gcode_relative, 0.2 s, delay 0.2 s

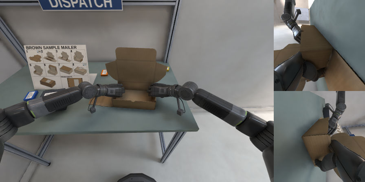R 551 -113 30, 67 11 -74, -1 99 14, 11, tips 16 34 123, 21 61 125, 4 60 124, -12 59 121, -27 62 109. L 576 100 20, 74 -13 -66, 16 99 -2, 0, tips 16 -33 122, 21 -46 124, 5 -45 122, -12 -45 120, -28 -49 109. Base. Head -1 42. Camera 88 -2 507, 72 -1 -70, -1 -100 0

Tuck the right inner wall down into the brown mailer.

T1 G91 G1 X0.0 Y-0.5 Z-0.1 A-1.2 B-0.2 C-1.0 S0.0
T1 M100 (thumb) -0.5 1.4 -1.0
T1 M100 (index) 0.1 -0.9 -0.3
T1 M100 (middle) -0.3 -0.9 0.4
T1 M100 (little) 0.0 -1.0 0.0
T2 G91 G1 X0.0 Y0.0 Z0.0 A0.0 B0.0 C0.0 S0.2
